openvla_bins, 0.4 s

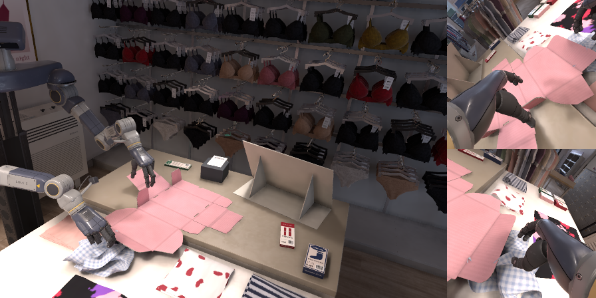R -413 313 1092, 11 84 53, 83 22 -52, 48, tips 15 15 125, 24 79 125, 6 79 125, -10 40 66, -21 39 59. L -350 131 1335, -10 93 36, -81 -28 51, 92, tips 15 7 124, 24 -99 126, 6 -102 126, -10 -40 66, -21 -39 59. Base. Camera 820, 7 -91 -41

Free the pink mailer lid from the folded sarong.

70 107 137 136 110 111 129 128 128 128 128 128 128 128 128 128 128 128 128 128 128 128 87 149 93 89 133 147 176 128 124 128 128 139 128 128 140 128 128 128 128 128 128 128 128 128 128
